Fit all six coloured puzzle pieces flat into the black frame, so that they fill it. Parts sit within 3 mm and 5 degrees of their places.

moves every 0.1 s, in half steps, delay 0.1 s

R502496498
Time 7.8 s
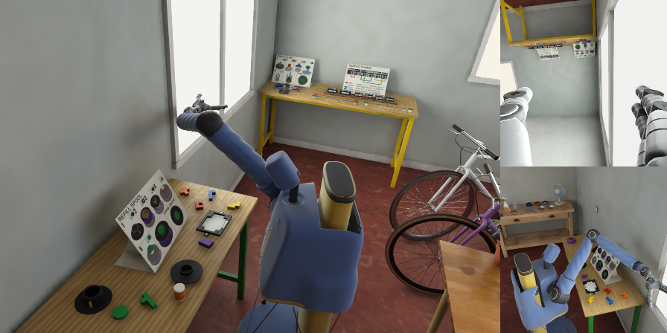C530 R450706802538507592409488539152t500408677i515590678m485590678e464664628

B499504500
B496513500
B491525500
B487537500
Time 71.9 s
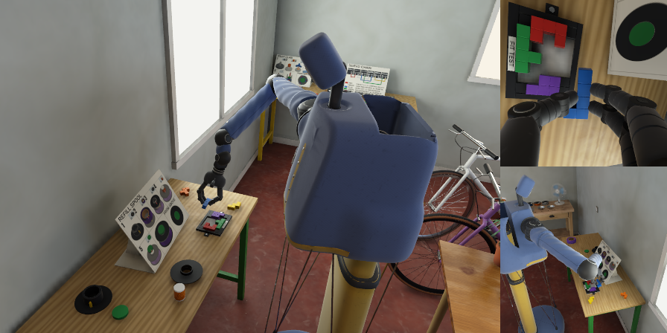C530 R458781642478597494405480523015t500481676i515518678m485518678e535652726

R499514433506512464500e365550447
R499526447508510474500
R500530464507506483500
R501526484
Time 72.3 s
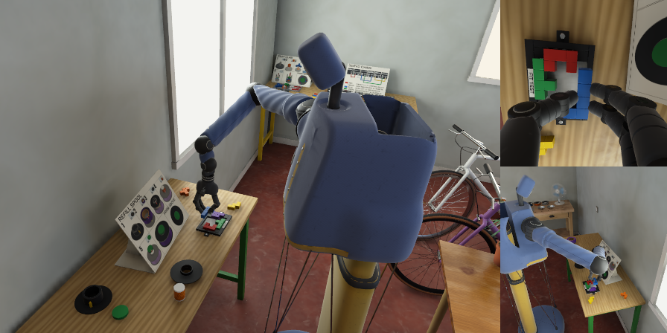C530 R458787631497600499405498530015t500481676i515518678m485518678e512660717

R501518496
R504508497
hold
hold
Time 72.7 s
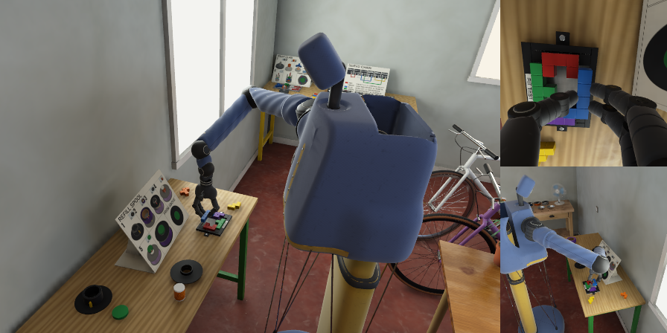C530 R458790630499600500405499530015t500481676i515518678m485518678e511662715

hold
R502498498500502502500
R502504498502504502500
R503506495
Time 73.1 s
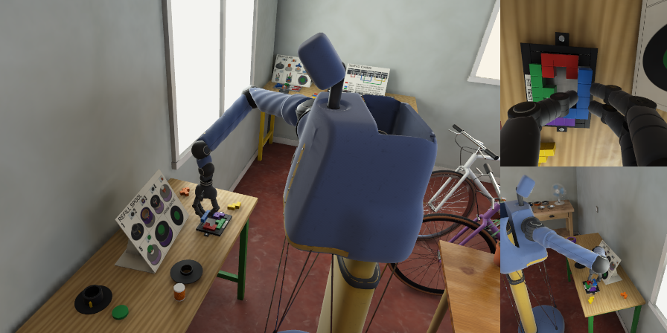C530 R458790630498600500405498531015t500481676i515518678m485518678e511662715

R503506495502502502500
R502504498
R502504498
R502504498
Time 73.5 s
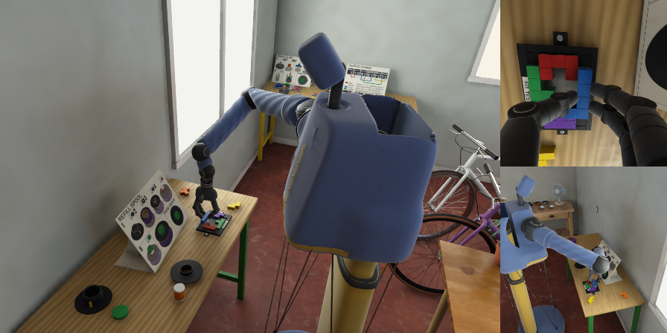C530 R458792630497600502405497532015t500481676i515518678m485518678e510663715

R502506500500498500500
R502506500500496500500
R502506500
R502508498
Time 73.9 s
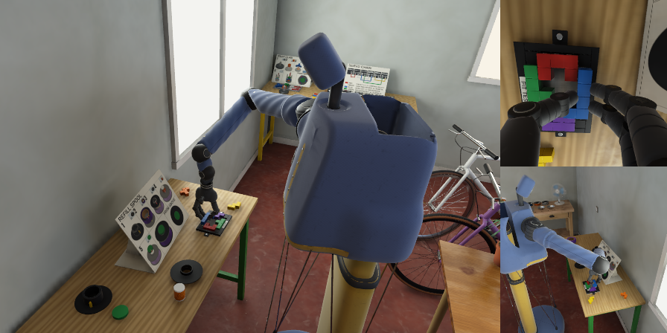C530 R458794630497600501405497530015t500481676i515518678m485518678e510664714

R502508498
R504506497
R502502498
hold
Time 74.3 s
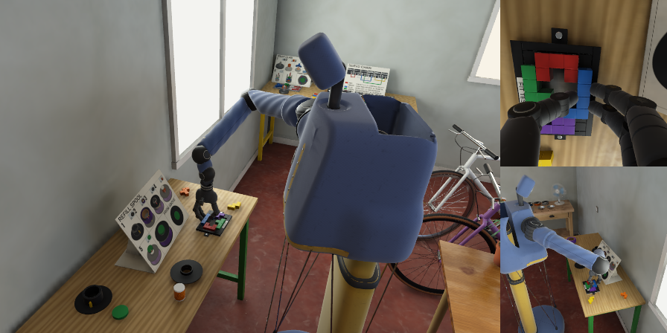C530 R458796630497600501405497530015t500481676i515518678m485518678e510665714

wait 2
Rt500507498i500494498m500494498
Rt500501500i500499500m500499500
Rt500499500i500501500m500501500
Rt500498500i500503500m500503500
